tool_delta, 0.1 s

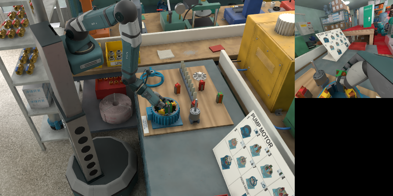R 66 949 977, 74 65 19, 25 0 -97, 7, tips 18 30 124, 16 60 125, 7 45 63. Base. Camera 1113, -2 68 73, 100 4 0

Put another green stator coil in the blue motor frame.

R498499503500499498493t503534485i506467483m500500501 B500500500
